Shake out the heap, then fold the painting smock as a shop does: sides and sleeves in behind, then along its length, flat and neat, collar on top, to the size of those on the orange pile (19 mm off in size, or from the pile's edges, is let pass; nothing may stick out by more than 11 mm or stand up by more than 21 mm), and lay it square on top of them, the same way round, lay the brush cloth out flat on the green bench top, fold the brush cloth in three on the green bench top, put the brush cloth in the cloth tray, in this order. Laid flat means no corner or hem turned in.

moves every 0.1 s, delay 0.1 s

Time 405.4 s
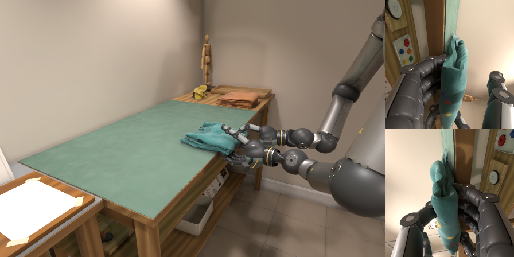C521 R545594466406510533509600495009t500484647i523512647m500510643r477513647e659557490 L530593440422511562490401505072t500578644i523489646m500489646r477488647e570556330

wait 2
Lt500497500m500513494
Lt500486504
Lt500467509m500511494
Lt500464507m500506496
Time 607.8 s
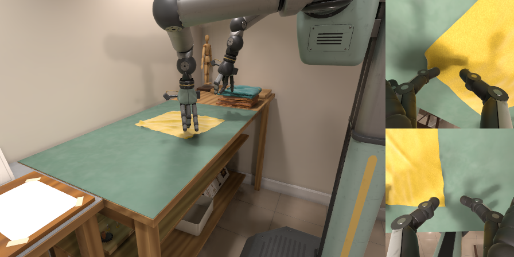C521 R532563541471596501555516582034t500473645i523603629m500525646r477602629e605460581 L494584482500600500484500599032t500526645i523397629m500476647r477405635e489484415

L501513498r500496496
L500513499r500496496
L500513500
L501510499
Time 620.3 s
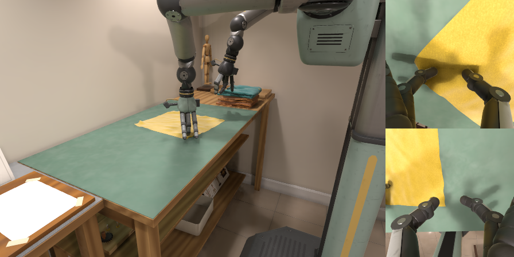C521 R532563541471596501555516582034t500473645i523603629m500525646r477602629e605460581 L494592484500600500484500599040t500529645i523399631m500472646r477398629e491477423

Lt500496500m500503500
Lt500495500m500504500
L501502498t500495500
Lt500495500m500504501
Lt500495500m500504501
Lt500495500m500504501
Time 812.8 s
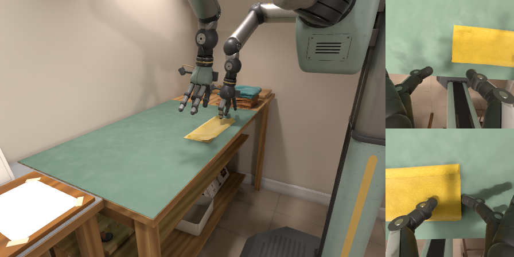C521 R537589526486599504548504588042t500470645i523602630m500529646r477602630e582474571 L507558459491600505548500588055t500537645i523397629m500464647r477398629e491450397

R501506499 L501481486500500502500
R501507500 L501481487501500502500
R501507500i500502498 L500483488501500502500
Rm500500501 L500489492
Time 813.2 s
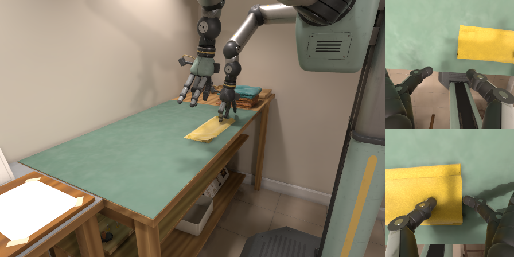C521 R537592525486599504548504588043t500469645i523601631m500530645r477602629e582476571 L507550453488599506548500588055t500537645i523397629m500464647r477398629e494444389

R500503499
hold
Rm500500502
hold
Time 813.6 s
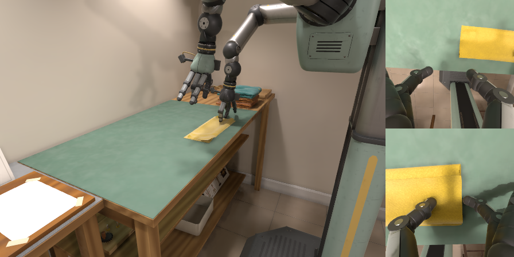C521 R537592525486599504548503588044t500469645i523601631m500530645r477602629e581477570 L507548452488599506548500588055t500537645i523397629m500464647r477398629e494443386

hold
R500503498t500504500i500502498m500499502
R499503496t500505500m500496501
R498503494t500505500m500496501
R497503493t500505500i500502498
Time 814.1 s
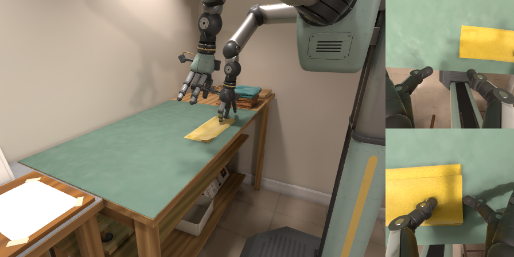C521 R537592525486599505548502588043t500471645i523601631m500531646r477602629e581476570 L507548452488599506548501588055t500537645i523397629m500464647r477398629e494443386

R498503493t500505500m500495500
R498502494t500505500
R499502494499500500500t500505500m500500501
R499502495500500500500t500505500
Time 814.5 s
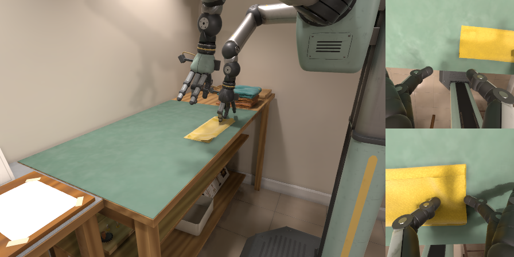C521 R535592523486599505548502588037t500476645i523600632m500531646r477602629e579477569 L507548452488599506548501588055t500537645i523397629m500464647r477398629e494443386

R499502495500500500500t500505500
R499502495500500500500t500505500
R499502495500500500500t500505500m500499500
R499501495500500500500t500505500m500499500
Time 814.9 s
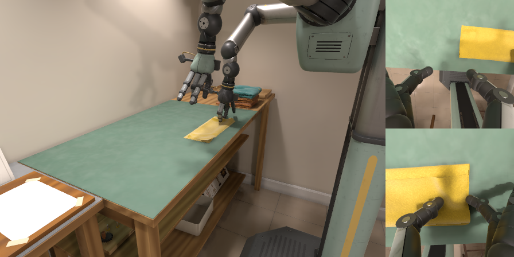C521 R535592522487599506548500588036t500482645i523600632m500535647r477602629e576477567 L507548452488599506548501588055t500537645i523397629m500464647r477398629e494443386

Rt500504500m500499499
Rt500504501
Rt500504501
R502501500t500504500
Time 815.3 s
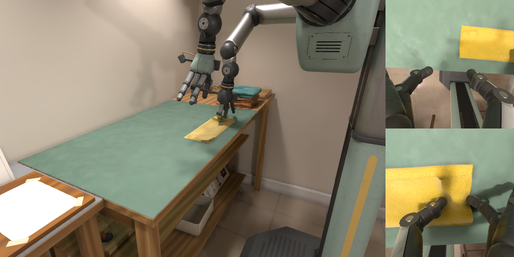C521 R534592521487599507548500588030t500487644i523600632m500535646r477602629e575477566 L506548451488599506548500588055t500537645i523397629m500464647r477398629e494443386

Rt500505500
Rt500505500
Rt500505500
Rt500505500
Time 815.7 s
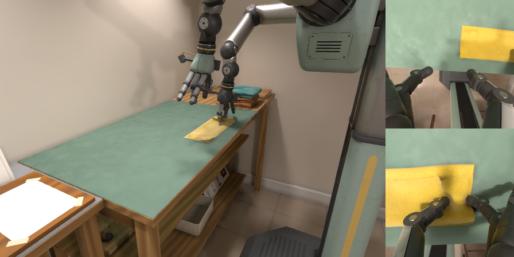C521 R534592520487599506548501588026t500492645i523600632m500535646r477602629e575477566 L507548451488599506548500588055t500537645i523397629m500464647r477398629e494443386

Rt500505500
Rt500503499m500494500
Rt500510495i500499500m500481497r500496504
Rt500516490i500497503m500470491r500494505
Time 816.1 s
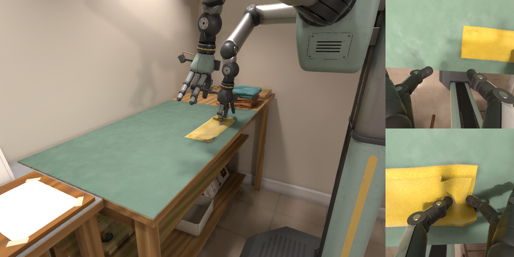C521 R534592520487599506548501588020t500497645i523600632m500534646r477602629e575477566 L507548451488599506548500588055t500537645i523397629m500464647r477398629e494443386

Rt500519489i500494505m500469489r500494505
Rt500516491i500494504m500475490r500494505
Rt500515492i500494504m500477491r500494505
Ri500496503r500493505
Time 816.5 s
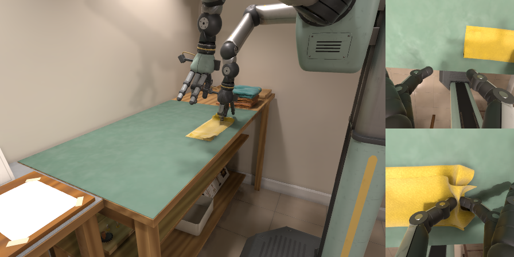C521 R534592521487599507548500588000t500503641i523594636m500521644r477596634e575477566 L507548452488599506548501588055t500537645i523397629m500464647r477398629e494443386

Ri500493504m500476491
R502500501
R502500502i500497502r500496503
R502499503i500496502r500495503
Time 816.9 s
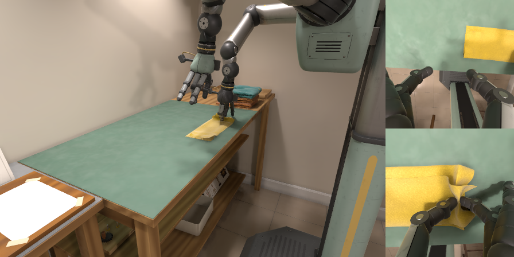C521 R534592521487599507548500588000t500504642i523586641m500521644r477589639e575477566 L507548452488599506548500588055t500537645i523397629m500464647r477398629e494443386

R502499503i500496502r500496502
R503499503i500498501m500475490r500499500
R503499503i500498501r500499500
R502499502i500498501r500497502
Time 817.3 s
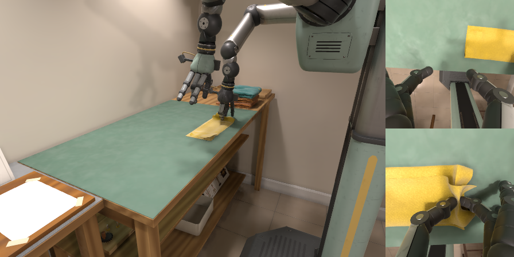C521 R535592522487599506548500588000t500504642i523582643m500521644r477585642e576477567 L507548452488599506548500588055t500537645i523397629m500464647r477398629e494443386

R502499501r500495502
Rr500496502
Ri500498501
Rr500497501
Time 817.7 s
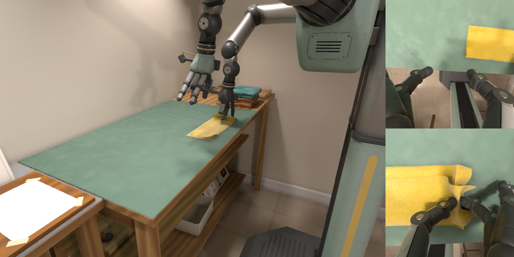C521 R535592523487599506548500588000t500503642i523580644m500521644r477581644e577476567 L507548452488599506548500588055t500537645i523397629m500464647r477398629e494443386

hold
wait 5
R500494499
R499490498
R499488498
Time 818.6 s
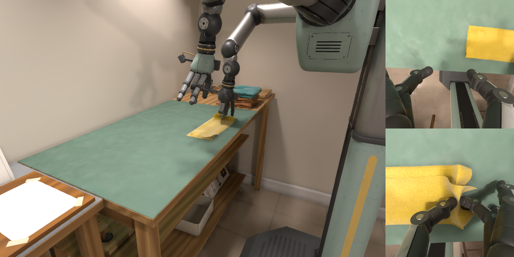C521 R535590522487599506548500588000t500504642i523580645m500521644r477578645e577476567 L507548452488599506548501588055t500537645i523397629m500464647r477398629e494443386

R500488497
R500489497
R499488498
R497485497
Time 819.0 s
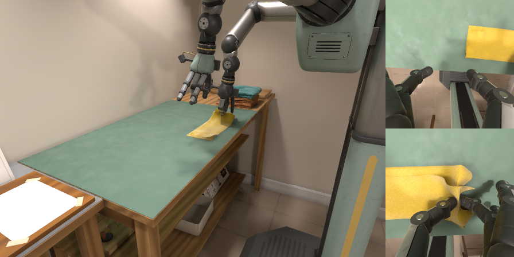C521 R535586521487599506548500588000t500504642i523580645m500521644r477578645e577473567 L507548452488599506548501588055t500537645i523397629m500464647r477398629e494443386

R496482495500501500500
R495480495
R495479495
R495480496
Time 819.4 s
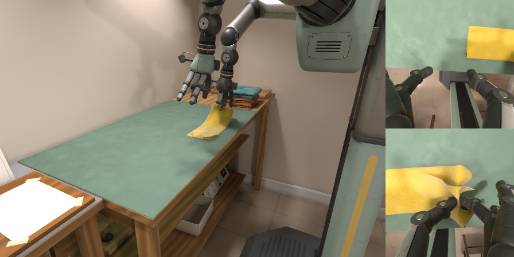C521 R532579520487599507549501587000t500504642i523580645m500521644r477578645e577468566 L507548452488599506548501588055t500537645i523397629m500464647r477398629e494443386

R495480496500501500500
R496479495
R496479495
R496479495500501500500
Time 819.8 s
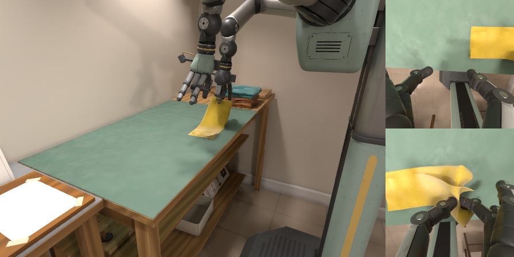C521 R530569518487599507550501587000t500504642i523580645m500521644r477578645e576463565 L507548452488599506548501588055t500537645i523397629m500464647r477398629e494443386

R496479496
R496480495
R495479496
R496479495500501499500
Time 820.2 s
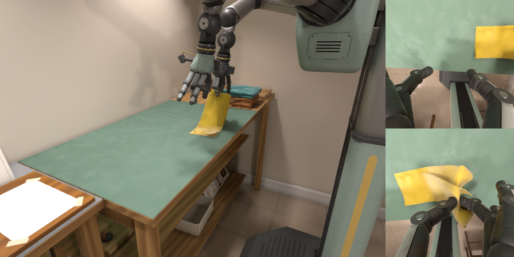C521 R528560516488599507550500586000t500504642i523580645m500521644r477578645e576458564 L507548452488599506548501588055t500537645i523397629m500464647r477398629e494443386

R497481495
R498488497
hold
hold
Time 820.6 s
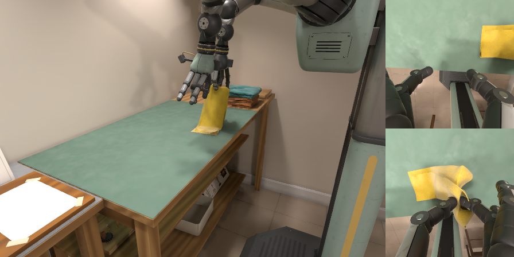C521 R526553514488599507551500586000t500504642i523580645m500521644r477578645e576453562 L507548451488599506548500588055t500537645i523397629m500464647r477398629e494443386

hold
R502500500
hold
R502500500
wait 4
R499491501500501501500
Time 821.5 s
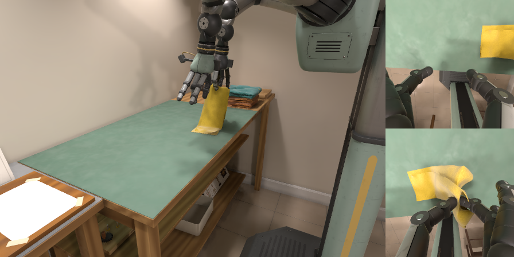C521 R526554515488599507551500586000t500504642i523580645m500521644r477578645e576453562 L507548452488599506548500588055t500537645i523397629m500464647r477398629e494443386

R497483502500502501500e503487497
R497480501500502500500e503480493
R497480500501502500500e503478491
R496480501501502500500
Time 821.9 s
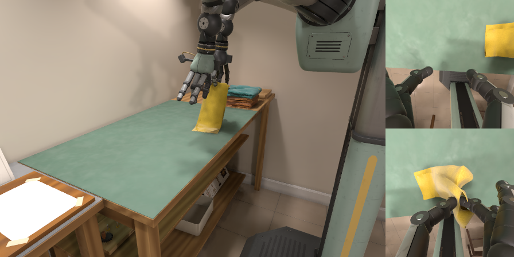C521 R525548515488599507553500585000t500504642i523580645m500521644r477578645e577448561 L507548452488599506548501588055t500537645i523397629m500464647r477398629e494443386

R496479501500502500500
R496480502
R496481502500502500500
R496481502500502500500e502488495
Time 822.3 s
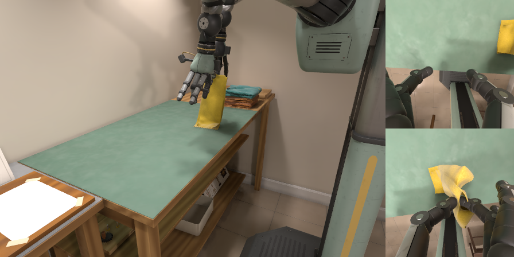C521 R523539516488599508555500583000t500504642i523580645m500521644r477578645e579442559 L507548451488599506548500588055t500537645i523397629m500464647r477398629e495443386

R496480501500502500500e504482492
R496479501500502500500e505479490
R497479501500502500500
R497479501500502500500
